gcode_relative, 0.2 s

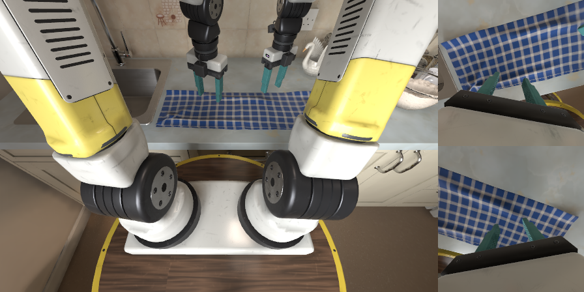R 543 -202 996, 0 0 -100, 52 -86 0, 60. L 455 32 1021, 10 -2 -99, -48 -88 -3, 60. Head 0 52. Camera -61 0 1395, 61 0 -79, 0 -100 0

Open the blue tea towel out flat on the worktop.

T1 G91 G1 X14.1 Y29.2 Z0.3 A-0.2 B0.1 C-8.0 S58.2
T2 G91 G1 X-6.6 Y-30.6 Z-6.1 A-0.7 B-0.7 C7.0 S60.2
